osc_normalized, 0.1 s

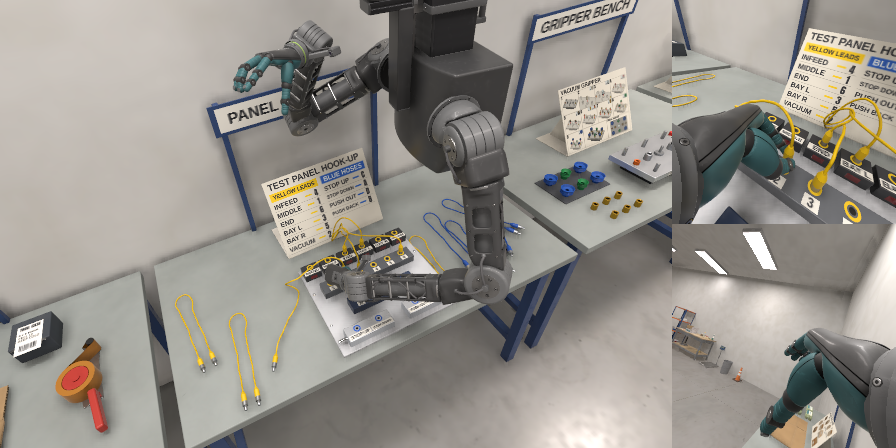R 439 58 736, 47 60 -65, 63 28 72, 96, tips 15 -12 123, 21 106 124, 4 106 125, -13 107 122. L 306 32 79, -39 -56 -73, -82 58 0, 2, tips 17 -34 124, 16 -58 126, 6 -45 63, -10 -43 55. Base. Camera 481 895 1109, -14 -72 -68, -96 27 -9

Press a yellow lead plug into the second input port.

[0.000, 0.000, 0.000, 0.000, 0.000, 0.000, -1.00, 0.000, 0.000, 0.000, 0.000, 0.000, 0.000, 0.000, 0.000, 0.000, 0.000, 0.000, 0.000, 0.000, 0.004, -0.015, 0.000, 0.000, 0.000, 1.00, 0.000, 0.000, 0.000, 0.000, 0.000, 0.000, 0.000, 0.000, 0.000, 0.000, 0.000, 0.000, 0.000, 0.000, 0.000]
